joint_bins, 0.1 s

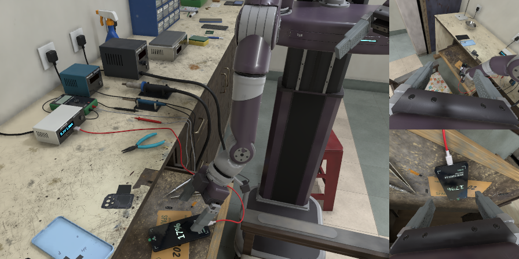R joints 2 80 38 49 73 -29 -23, 504 -303 810, 32 -47 -82, 82 57 -1, 94. L joints -12 -5 42 118 -48 -37 -154, 443 4 1241, 59 -59 -56, -67 -74 6, 94. Torso joints 908. Camera 988 -151 1437, -78 -23 -58, -27 96 -1

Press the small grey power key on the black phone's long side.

131 138 120 121 129 128 123 255 128 128 128 128 128 128 128 255 128
